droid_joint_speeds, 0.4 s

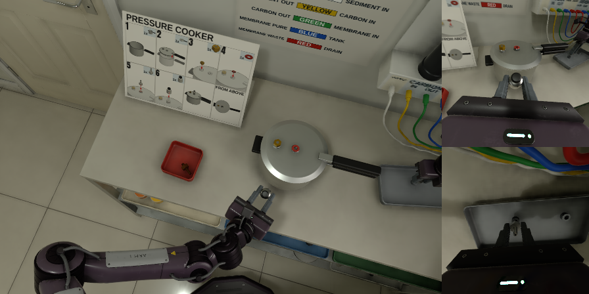R joints 80 54 -121 38 -58 26 91, 487 -607 871, 0 0 -100, -14 -99 0, 23. L joints 57 30 -108 112 26 -45 -121, 458 -105 976, 70 -58 -43, -64 -77 1, 28. Torso joints 816. Camera 259 37 1912, 35 -3 -94, -8 -100 0

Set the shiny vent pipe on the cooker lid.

[0.28, 0.14, 0.00, 0.20, -0.24, -0.12, -0.12, 1.00, 0.00, 0.00, 0.00, 0.00, 0.00, 0.00, 0.00, 0.82, 0.000]
